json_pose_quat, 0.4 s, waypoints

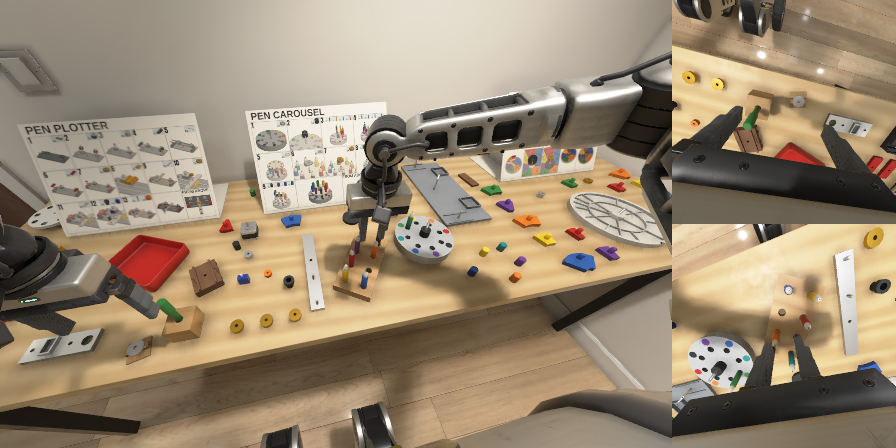R 425 -162 908, 1 -1 -100, 10 100 -1, 29. L 331 297 922, 0 0 -100, 0 100 0, 110. Base. Head -12 45. Camera 119 -17 1268, 69 -15 -71, -21 -98 0
{"right": {"position": [0.425, -0.162, 0.908], "rotation": [0.003, 0.048, 0.999, -0.003], "gripper": 0.029}, "left": {"position": [0.331, 0.297, 0.922], "rotation": [0.000, -0.001, 1.000, 0.000], "gripper": 0.110}, "base": [0.000, 0.000, 0.000], "head": [-0.210, 0.787]}

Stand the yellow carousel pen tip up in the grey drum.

{"right": {"position": [0.389, -0.100, 0.898], "rotation": [0.003, 0.045, 0.999, -0.003]}, "base": [-0.001, 0.000, 0.000]}
